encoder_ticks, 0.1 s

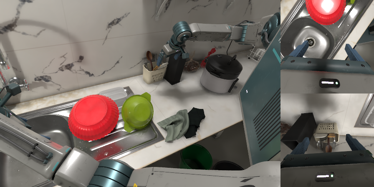R joints -11 69 127 -135 94 -107, 412 -499 1031, 19 -31 -93, 65 75 -11, 110. L joints 52 -2 56 29 -112 87, 733 124 1031, -12 -46 -88, -97 26 0, 110. Torso joints 860. Camera 344 347 1523, 17 -72 -67, -95 -31 9
1925,2832,3498,515,3122,832,110,2642,2028,2684,2373,771,3033,110,860

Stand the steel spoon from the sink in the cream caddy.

done
